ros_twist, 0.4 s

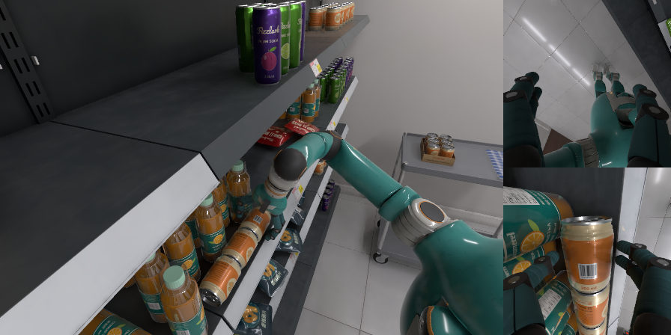R 417 -407 40, 28 -29 -91, -65 65 -40, 81, tips 0 -49 145, 12 49 147, -12 49 147. L 382 241 145, 0 0 -100, 0 -100 0, 126, tips 0 75 145, 12 -74 147, -12 -74 147. Camera 588 118 578, -26 -80 -54, -94 34 -5

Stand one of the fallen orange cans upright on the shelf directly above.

right_twist: {linear: {x: 0.000, y: 0.000, z: 0.000}, angular: {x: 0.00, y: 0.00, z: 0.00}}
right_gripper: {position: 0.069}
right_thumb: {thumb_x: 0.000, thumb_y: 0.000, thumb_z: 0.000}
right_index: {index_x: 0.000, index_y: -0.013, index_z: 0.000}
right_middle: {middle_x: 0.000, middle_y: -0.013, middle_z: 0.000}
left_twist: {linear: {x: 0.000, y: 0.000, z: 0.000}, angular: {x: 0.00, y: 0.00, z: 0.00}}
left_gripper: {position: 0.126}
left_thumb: {thumb_x: 0.000, thumb_y: 0.000, thumb_z: 0.000}
left_index: {index_x: 0.000, index_y: 0.000, index_z: 0.000}
left_middle: {middle_x: 0.000, middle_y: 0.000, middle_z: 0.000}
